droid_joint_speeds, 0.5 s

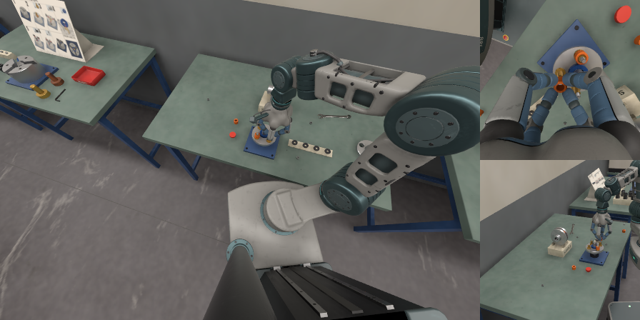R joints 80 -111 3 116 1 61 53, 362 -2 140, 0 0 -100, 92 -38 0, 18, tips 0 -18 157, 19 0 157, 0 19 157, -19 0 157. Torso joints 585. Base. Camera 0 158 684, 42 -4 -91, -9 -100 0

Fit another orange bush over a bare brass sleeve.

[0.00, 0.00, 0.11, 0.12, 0.00, -0.22, 0.00, 0.98, 0.000, 0.000, 0.000, 0.000, 0.000, 0.000, 0.000, 0.000, 0.000, 0.000, 0.000, 0.000, 0.000, 0.000, 0.000, 0.000]
